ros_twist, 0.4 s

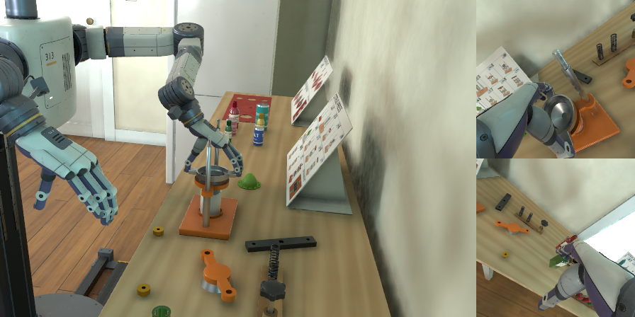R 383 -485 270, 0 0 -100, 100 0 0, 96, tips 15 -12 123, 21 106 124, 4 106 125, -13 107 122, -28 104 102. L 535 -11 143, 1 -7 -100, -100 -1 0, 96, tips 16 19 119, 21 -117 118, 4 -117 121, -12 -108 121, -28 -104 102. Base. Camera 686 -1105 636, -7 92 -38, 99 10 7

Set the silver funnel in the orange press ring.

right_twist: {linear: {x: 0.000, y: 0.000, z: 0.000}, angular: {x: 0.00, y: 0.00, z: 0.00}}
right_gripper: {position: 0.096}
right_thumb: {thumb_x: 0.000, thumb_y: 0.000, thumb_z: 0.000}
right_index: {index_x: 0.000, index_y: 0.000, index_z: 0.000}
right_middle: {middle_x: 0.000, middle_y: 0.000, middle_z: 0.000}
right_ring: {ring_x: 0.000, ring_y: 0.000, ring_z: 0.000}
right_little: {little_x: 0.000, little_y: 0.000, little_z: 0.000}
left_twist: {linear: {x: 0.001, y: 0.001, z: 0.005}, angular: {x: 0.00, y: 0.00, z: 0.00}}
left_gripper: {position: 0.096}
left_thumb: {thumb_x: 0.000, thumb_y: 0.000, thumb_z: 0.000}
left_index: {index_x: 0.000, index_y: 0.000, index_z: 0.000}
left_middle: {middle_x: 0.000, middle_y: 0.000, middle_z: 0.000}
left_ring: {ring_x: 0.000, ring_y: 0.000, ring_z: 0.000}
left_little: {little_x: 0.000, little_y: 0.000, little_z: 0.000}
cmd_vel: {linear: {x: 0.000, y: 0.000}, angular: {z: 0.000}}
